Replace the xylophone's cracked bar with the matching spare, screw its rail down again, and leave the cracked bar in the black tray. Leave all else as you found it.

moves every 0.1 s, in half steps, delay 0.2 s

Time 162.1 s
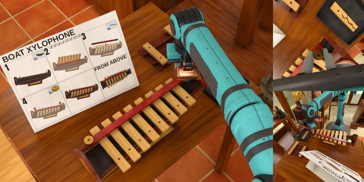C556 R529748440500600500600500503027

R496498498
R494502500
R494506500
R498508498
R500506496
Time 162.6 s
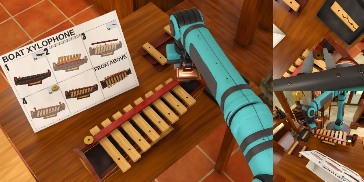C556 R529748440500600500600500503027

hold
hold
hold
R500502498
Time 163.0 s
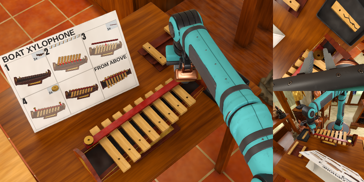C556 R528750440500600500600500503027

R500508498
R500508498
R500504498500508500500
R500502498500544500500
R500500498500588500500
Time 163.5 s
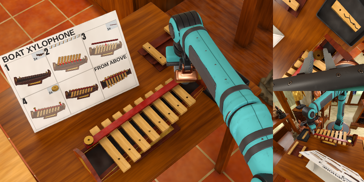C556 R528751440500600500600500503027

R500500498500616500500
R500500498500626500500
R499500498500628500500
R499500498500630500500
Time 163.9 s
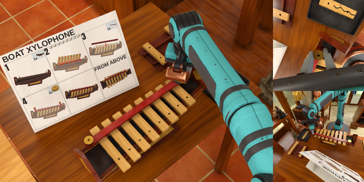C556 R529751440500600500592500461027

R499498499500628500500
R499498497500628500500
R499498497500628500500
R498498498500630500500
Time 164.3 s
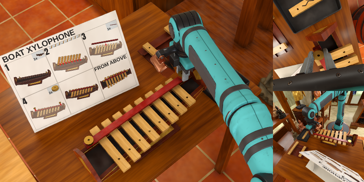C556 R529751440500600500535500406027

R498498498500628500500
R498498499500628500500
R497496499500628500500
R496496498502628499500
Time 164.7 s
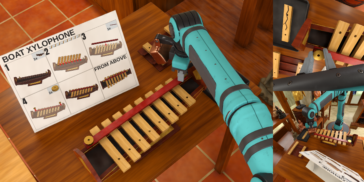C556 R528751440500600500466500406027

R497496497503628500500
R497496498502628501500
R498496499502628501500
R498498500500628500500
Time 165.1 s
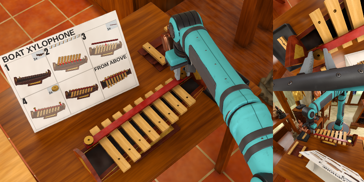C556 R528751440500600499405500469027

R498498500500628500500
R498498501500628500500
R497498499502628499500
R497498500502628499500
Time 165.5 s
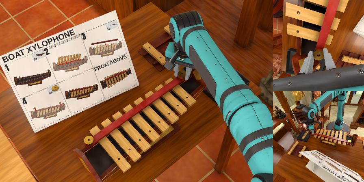C556 R528751440500600500412500547027

R497498500500628500500
R498498499500628500500
R498498499500628500500
R498498500500628500500
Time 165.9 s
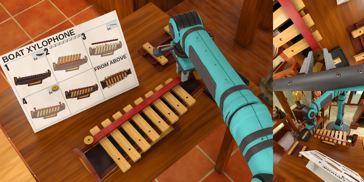C556 R528751440500600500473500596027

R498498500500628500500
R498498501500628500500
R497498499500608500500
R497498500500566500500
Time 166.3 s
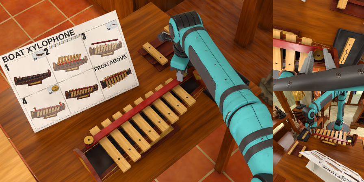C556 R528751440500600500551500586027

hold
hold
R498498499502500501500
hold
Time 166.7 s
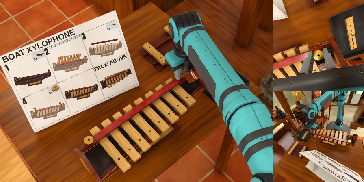C556 R528751440500600500585500552027

hold
R499496497500500500500
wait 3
R499498497500500500514
R499498497500500500511
hold
hold
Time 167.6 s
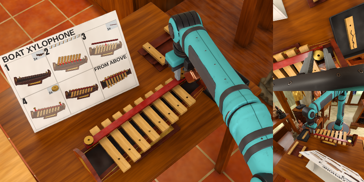C556 R528751440500600500586500552031

R499496497502486501500
R498496499502448501500
R498496499503410499500
R500498500501384498500
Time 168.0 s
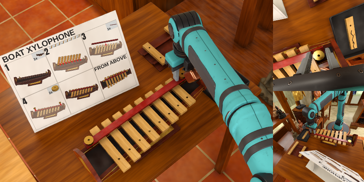C556 R528751440500600500585500553038

R501498499501376499500
R501498497500374500500
R501496497500372500500
R500496498502372500500
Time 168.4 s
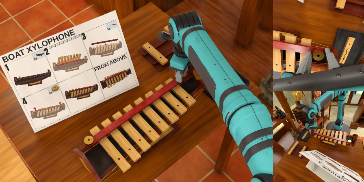C556 R528751440500600501536499593038

R500496498502372498500
R499498498502374499500
R499498497501374498500
R498498499500374500500
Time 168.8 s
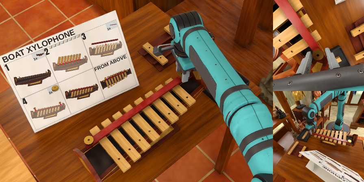C556 R528751440500600501457499590038

R500496497500372500500
R501496497500372500500
R501496496502374499500
R500498496502374500500
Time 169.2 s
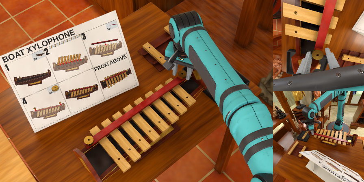C556 R528751440500600501405499532038

R500498496502374500500
R501498498500372500500
R501496498500374500500
R500496497500374500500
